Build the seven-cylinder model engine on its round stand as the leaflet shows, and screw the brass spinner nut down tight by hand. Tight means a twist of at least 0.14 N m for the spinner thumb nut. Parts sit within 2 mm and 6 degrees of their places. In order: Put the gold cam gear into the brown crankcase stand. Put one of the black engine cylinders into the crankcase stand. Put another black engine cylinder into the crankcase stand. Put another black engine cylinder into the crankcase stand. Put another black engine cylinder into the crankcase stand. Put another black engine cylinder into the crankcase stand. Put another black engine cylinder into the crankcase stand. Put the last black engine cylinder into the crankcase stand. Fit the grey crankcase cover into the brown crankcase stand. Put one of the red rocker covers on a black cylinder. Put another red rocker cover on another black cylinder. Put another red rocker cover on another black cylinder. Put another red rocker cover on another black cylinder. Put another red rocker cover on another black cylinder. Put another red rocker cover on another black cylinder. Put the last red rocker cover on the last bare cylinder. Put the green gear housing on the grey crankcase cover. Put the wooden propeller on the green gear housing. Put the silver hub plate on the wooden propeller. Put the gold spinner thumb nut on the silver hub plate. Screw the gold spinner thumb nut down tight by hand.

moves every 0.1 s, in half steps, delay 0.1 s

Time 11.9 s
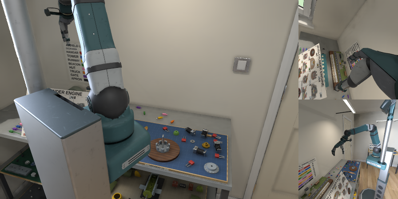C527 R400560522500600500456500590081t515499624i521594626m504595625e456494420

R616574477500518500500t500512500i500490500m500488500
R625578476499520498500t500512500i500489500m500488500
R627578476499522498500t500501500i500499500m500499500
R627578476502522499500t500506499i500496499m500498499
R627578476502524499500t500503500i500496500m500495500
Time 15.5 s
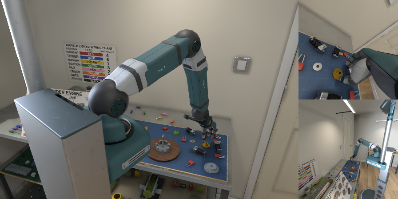C527 R577679484501600499574500568040t515519624i521574625m504574625e533544442

R497528500
R497530500
R498530501
R500522500
R500514500
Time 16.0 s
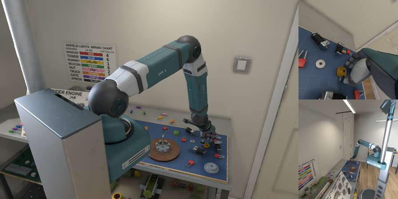C527 R576685484501600498574500568040t515519624i521574625m504574625e534550443

R500506500
hold
hold
Rt500506500i500495500m500494500
Rt500512500i500489500m500488500
Ri500489500
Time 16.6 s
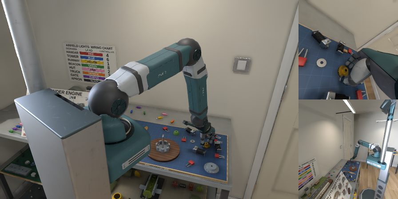C527 R576687484501600499574500568040t515519624i521574625m504574625e534552443

Rt500510500i500488500m500488500
Rt500508500i500495500m500495500
Rt500499500i500497500m500495500
Rt500502499i500497499m500501500
Rt501506498i500494498m500499499
Rt502512496i499492497m500498498
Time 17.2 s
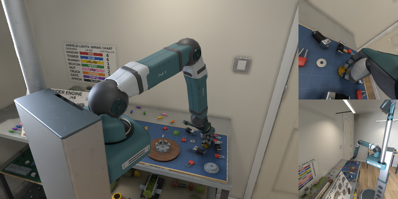C527 R576687484501600499574500568015t515530624i521561626m504559625e534552443

hold
Rt501512496i499491497m500496499
Rt501511497i500490497m500497499
hold
hold
